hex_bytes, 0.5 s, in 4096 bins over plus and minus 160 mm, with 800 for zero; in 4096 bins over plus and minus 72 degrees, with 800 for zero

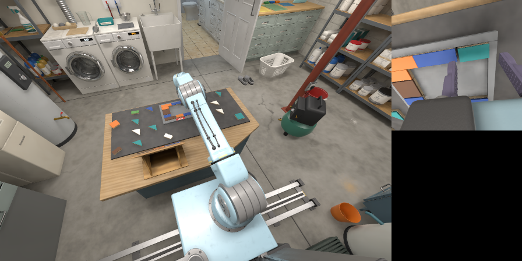R -103 688 799, -7 97 22, 94 -1 35, 61. Base. Camera 744, 0 80 60, 100 0 0

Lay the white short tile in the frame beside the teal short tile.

4926176B88237A63FE26C800800800
